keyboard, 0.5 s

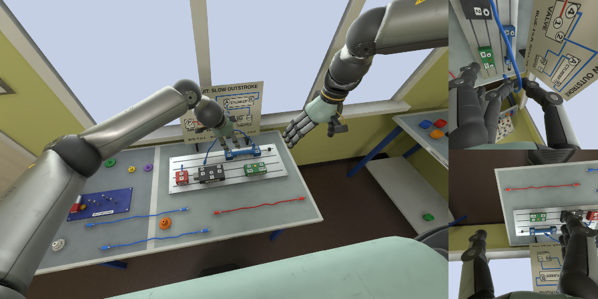R 275 429 392, 0 100 0, -98 0 -18, 126, tips 0 -75 145, 23 74 147, 0 74 147, -23 74 147. L 17 517 510, 26 81 53, -19 -50 85, 0, tips 0 3 145, 23 -78 145, 0 -7 148, -23 -77 145. Base. Camera 844, 0 79 62, 100 0 0

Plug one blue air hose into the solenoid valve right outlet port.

L> d19 r1 w26 i5 q10 l3
